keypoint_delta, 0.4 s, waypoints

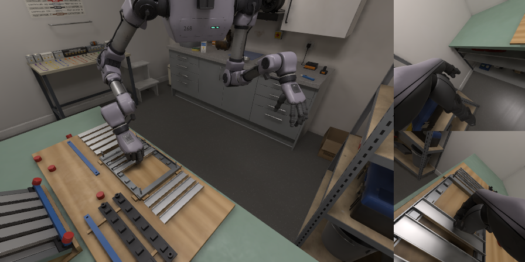R -246 597 592, -3 100 -1, 76 1 -65, 0, tips 15 41 124, 21 53 125, 5 53 125, -12 43 56, -28 40 51. L 378 421 680, 0 100 0, -32 0 95, 96, tips 15 12 123, 26 -105 124, 5 -106 125, -16 -106 122, -40 -102 103. Base. Camera 634, 1 60 80, 100 -2 0

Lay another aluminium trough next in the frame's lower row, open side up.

R500503500499499500499499500t501506498i500496499m500497499r500500500l500500500 L500500500 B500500500
